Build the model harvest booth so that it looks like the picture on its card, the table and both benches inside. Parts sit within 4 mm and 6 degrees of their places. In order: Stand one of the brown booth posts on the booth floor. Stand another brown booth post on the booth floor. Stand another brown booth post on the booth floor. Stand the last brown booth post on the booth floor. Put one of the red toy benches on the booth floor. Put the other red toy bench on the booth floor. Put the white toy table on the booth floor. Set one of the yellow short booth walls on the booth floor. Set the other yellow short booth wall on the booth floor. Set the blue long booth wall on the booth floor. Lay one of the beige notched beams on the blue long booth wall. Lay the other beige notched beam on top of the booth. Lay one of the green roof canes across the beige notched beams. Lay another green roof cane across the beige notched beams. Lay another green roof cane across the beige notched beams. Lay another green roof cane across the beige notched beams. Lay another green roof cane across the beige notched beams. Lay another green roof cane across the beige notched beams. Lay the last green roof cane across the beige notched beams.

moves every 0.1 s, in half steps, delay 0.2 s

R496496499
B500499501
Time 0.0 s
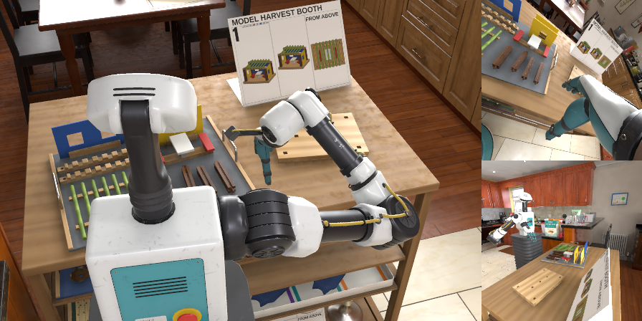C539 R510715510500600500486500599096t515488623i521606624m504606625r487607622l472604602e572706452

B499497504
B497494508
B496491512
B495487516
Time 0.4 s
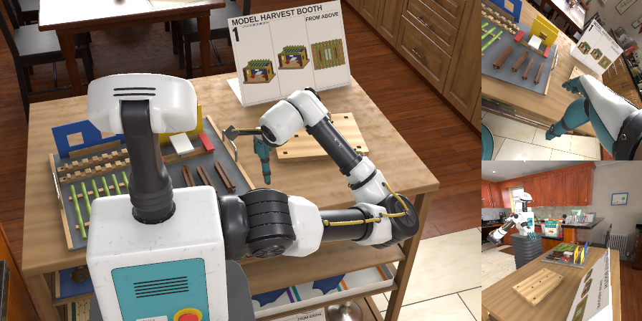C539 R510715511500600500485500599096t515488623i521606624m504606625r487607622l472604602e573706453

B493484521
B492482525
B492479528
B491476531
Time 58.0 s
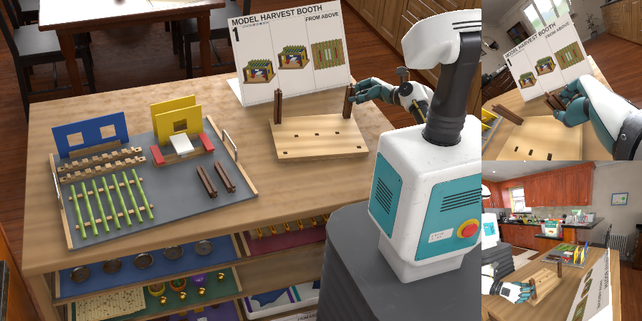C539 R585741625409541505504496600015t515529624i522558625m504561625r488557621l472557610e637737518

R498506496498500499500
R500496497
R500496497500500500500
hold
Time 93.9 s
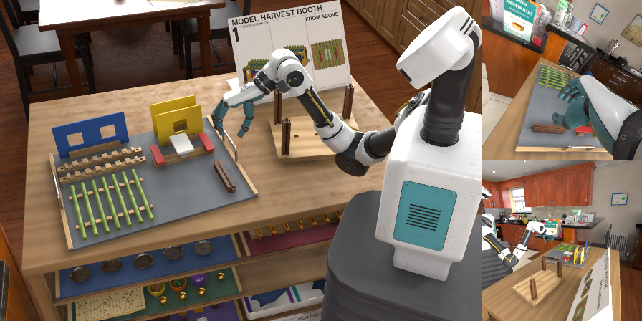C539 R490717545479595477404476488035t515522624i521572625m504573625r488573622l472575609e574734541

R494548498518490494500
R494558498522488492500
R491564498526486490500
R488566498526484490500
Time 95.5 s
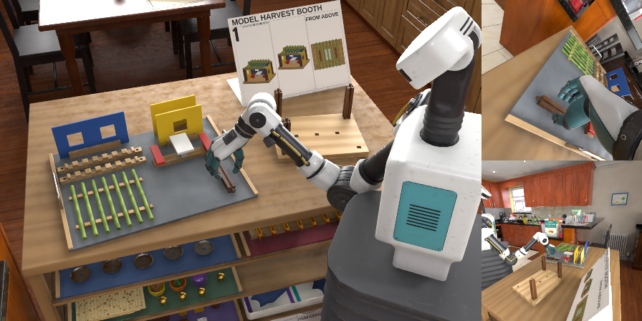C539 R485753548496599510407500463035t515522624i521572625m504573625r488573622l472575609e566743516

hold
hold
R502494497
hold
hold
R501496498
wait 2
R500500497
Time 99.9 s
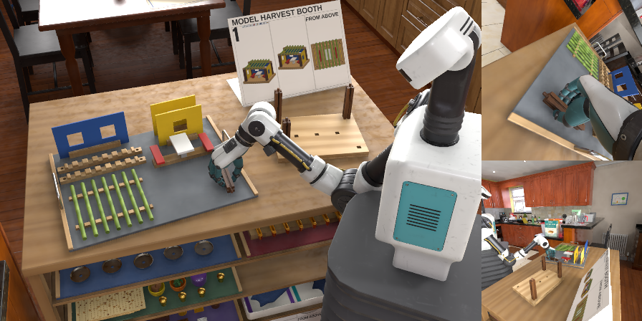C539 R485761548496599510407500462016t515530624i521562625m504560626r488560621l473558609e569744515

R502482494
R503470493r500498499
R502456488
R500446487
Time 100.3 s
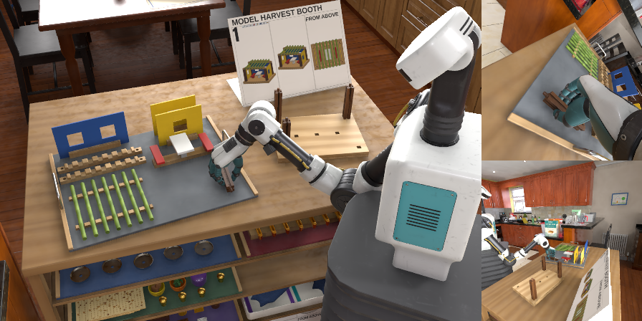C539 R485759547496599510407500462016t515530624i520561625m504560626r488559621l473557609e568744515

R500440487496502499500
R500438487490502500500
R497444488484504500500
R496450486482506501500
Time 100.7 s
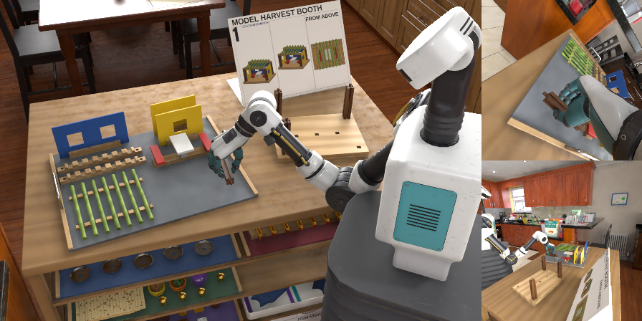C539 R485747545496600508407499463016t515529624i520561625m504560626r488559621l473557609e563741516

R494458485476508501500
R493462487472510500500
R491466485470510502500
R490468484470510502500
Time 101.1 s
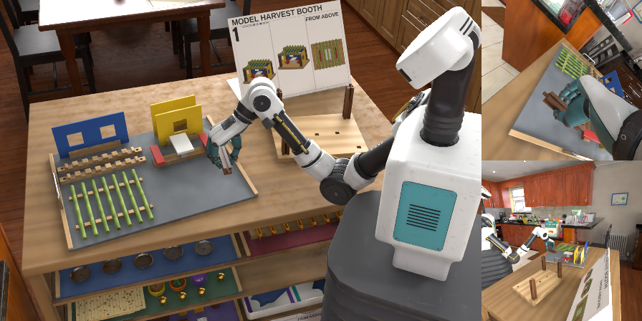C539 R484738542495600492405493468016t515529624i520561625m504559626r488559621l473557609e562738522

R491470483469510501500
R493470484469510501500
R493470484470510502500
R491468483469510503500
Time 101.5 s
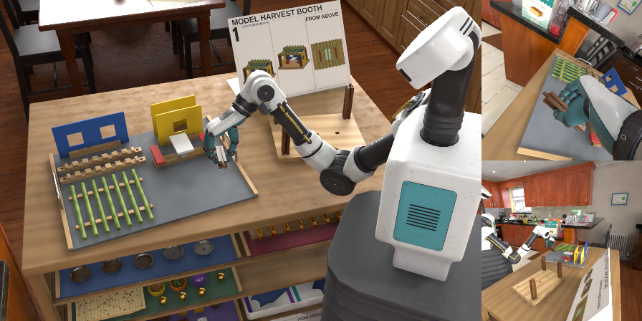C539 R482732538493595470403486478016t515529624i520561625m504559626r488559621l473557609e563736528

R491468483470510502500m501492496r500500501
R491470485469510501500
R491472485469510501500
R491472483470512502500t500519494r500497499
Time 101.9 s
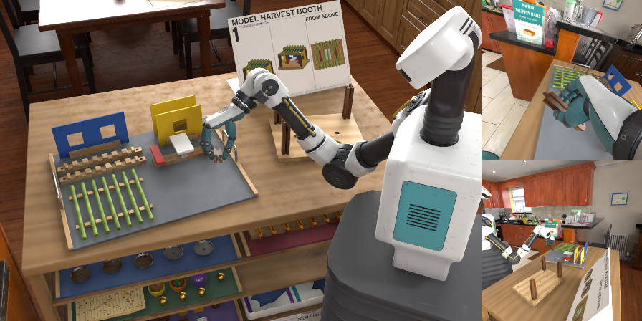C539 R479725534489586451402481489016t515529624i520561625m504559625r488559622l473557609e566735532

R491470483470512502500
R491470483470510502500
R493472484470510502500
R493472484470510502500
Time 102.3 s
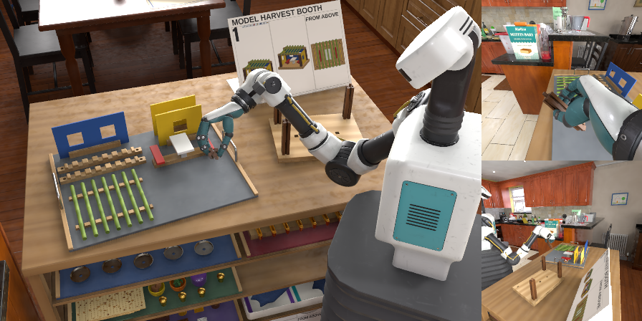C539 R477719531484573433402479501016t515529624i520561625m504559625r487558622l473557609e568735534

R492470481468510502500
R492470481469510501500
R491472483470510502500
R492472481470510502500
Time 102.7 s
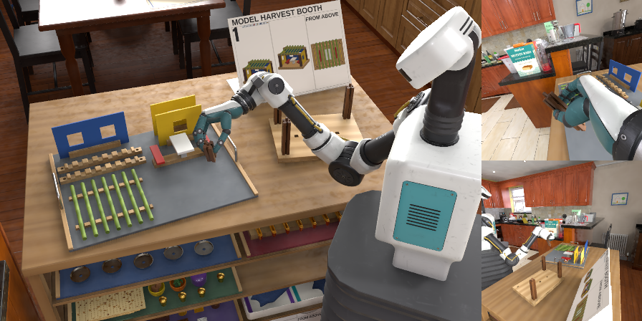C539 R475713527478556420403480513016t515529624i520561625m504559625r487558622l473557609e570737534

R492472481470510502500
R493472479469510501500
R493472479470510502500
R493474479470510502500
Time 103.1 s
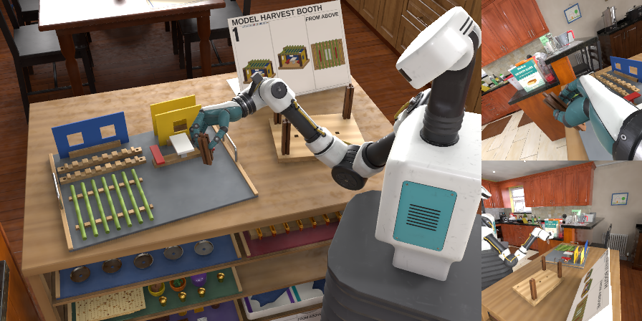C539 R473707523471536412405483525016t515529624i520561625m504559625r487558622l473557609e572739531

R495478481476508501500
R497482485482508501500
R498486490487506500500
R498490493490502500500
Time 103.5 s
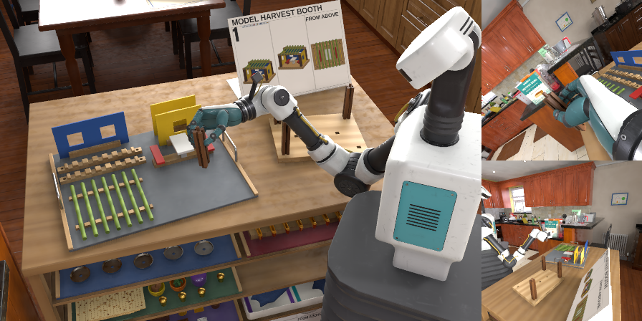C539 R471701520465518408407488534016t515529624i520561625m504559625r487558622l473557609e573742526

R499492494
hold
hold
hold
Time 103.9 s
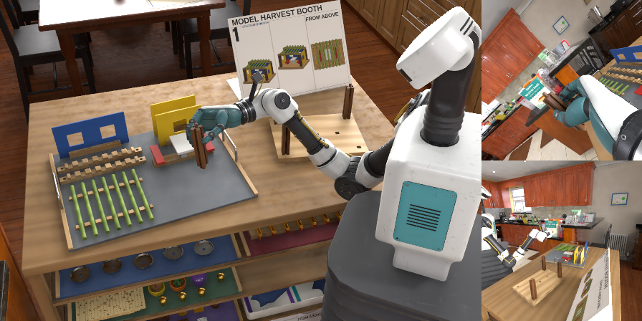C539 R470700519463513408407490536016t515529624i520561625m504559625r487558622l473557609e572742525

B500500499
B500500493
B500500484
B500500474
B500500466
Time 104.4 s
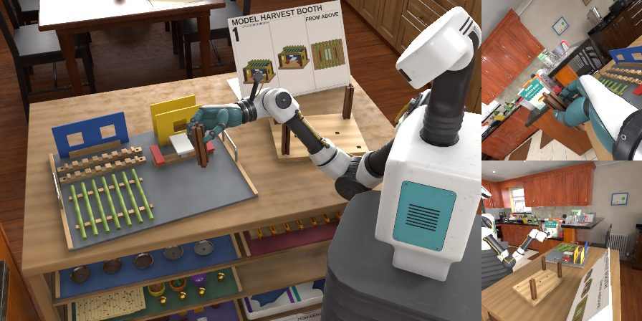C539 R472700522461513409408490538016t515529624i520561625m504559625r487558622l473557609e574742525

B500500457
B500500450
B500500443
B500500437
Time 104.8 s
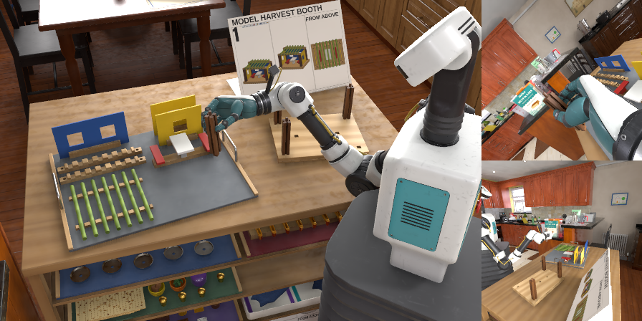C539 R482700536450513415414490549016t515529624i520561625m504559625r487558622l473557609e584742527

B500500431
B500500426
B500500423
B500500422
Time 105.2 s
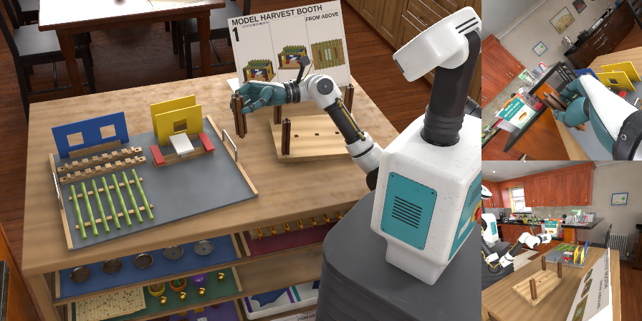C539 R502700556433513427426490566016t515529624i520561625m504559625r487558622l473557609e599742526

B500500419
B500500419
B500500421
B500500422
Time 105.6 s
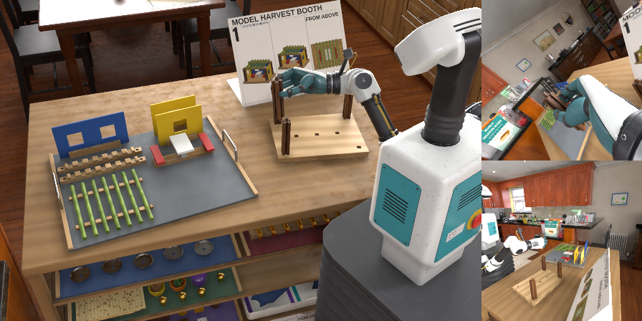C539 R529700574417513445444490582016t515529624i520561625m504559625r487558622l473557609e617742521

B500500424
B500500429
B500500434
B500500440
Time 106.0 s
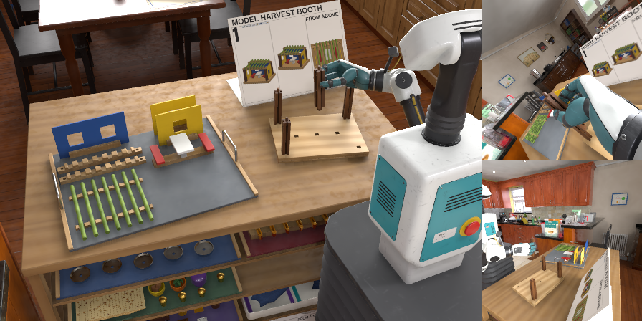C539 R559700584407513466465490593016t515529624i520561625m504559625r487558622l473557609e632742512

B500500445
B500500452
B500500461
B500500470
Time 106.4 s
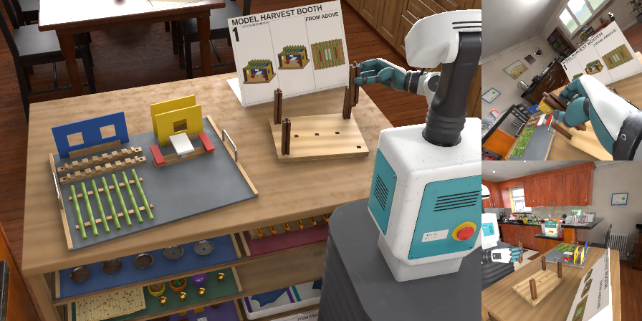C539 R582700587402513482481490598016t515529624i520561625m504559625r487558622l473557609e642742504

B500500478
Rt499518495i500490497r500497499 B500500486
hold
hold
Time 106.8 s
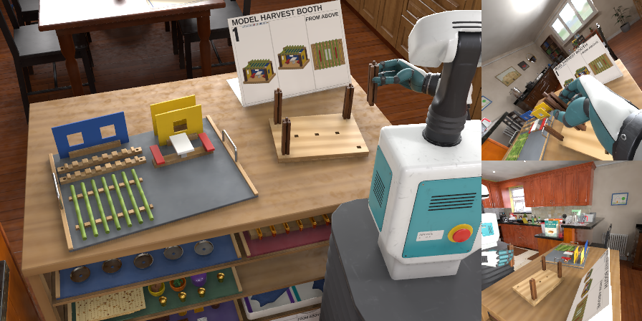C539 R592700587401513489488490599016t515529624i520561625m504559625r487558622l473557609e645742500

R497502498 B500500500
R497512498
R495524496500500503500
R491536495502502504500
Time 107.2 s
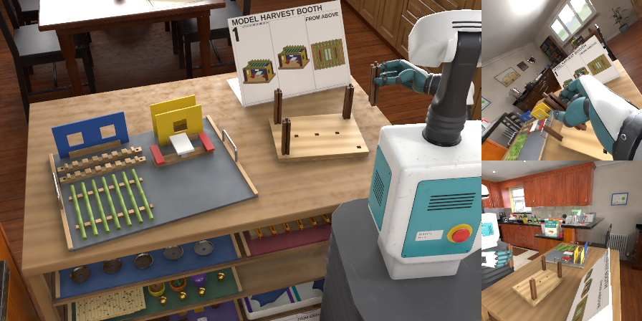C539 R592702587401513489488490599016t515529624i521560625m504559625r487558621l473557609e645742499

R491550495502502504500
R491560495502502504500
R489564494502502504500
R488566496502502504500
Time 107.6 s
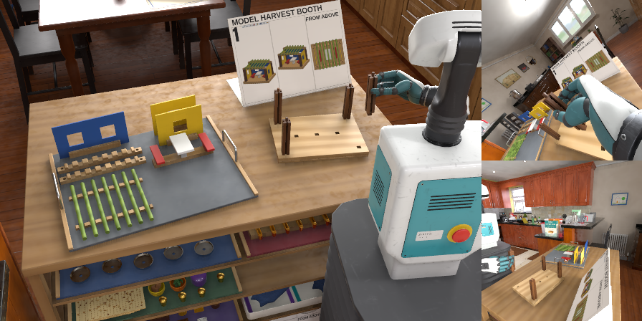C539 R591712586401510491489489599016t515529624i521560625m504559625r487558621l473557609e644746493

R488564493501502506500t500519494m500493497r501497499
R489560491502502504500
R492552494500502503500
R495542496
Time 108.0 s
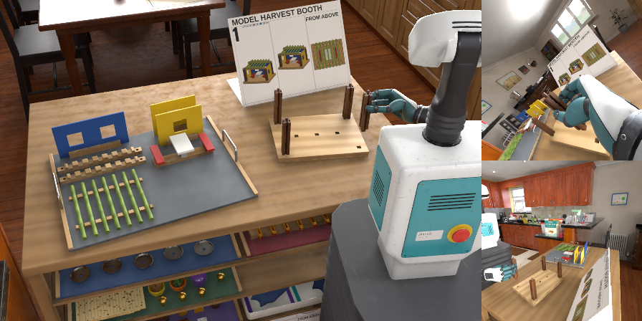C539 R588726585401506492491487599016t515529624i521560625m504559625r488558621l473557609e642748487

R497534498
R497526498502500501500
R497520498
R498514499
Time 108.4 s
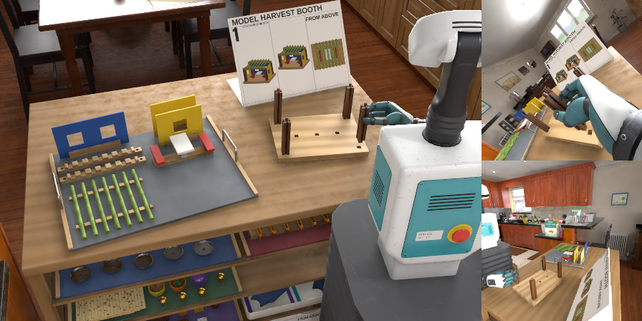C539 R588734585400505492492487599016t515529624i521560625m504559625r488558621l473557609e641749485

R498508499
R498504499
hold
hold
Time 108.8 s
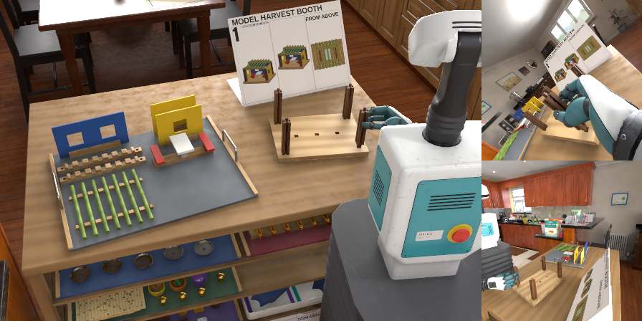C539 R588737585400505493492487599016t515529624i521560625m504559625r488558621l473557609e642749485

hold
R500498497
hold
R498500499
R498502499
R500502497
R500504497
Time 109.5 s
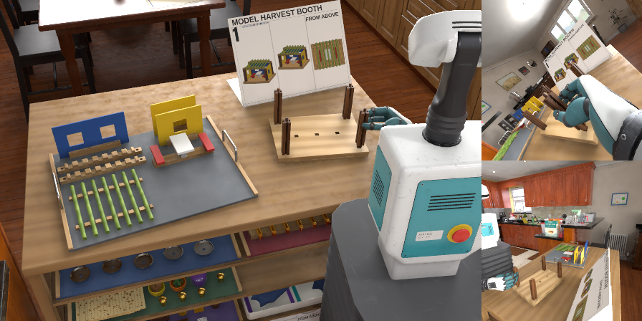C539 R588738585400505493492487599016t515529624i521560625m504559625r488558621l473557609e642749485

R500504497
R500504497
R498504499
R498506499
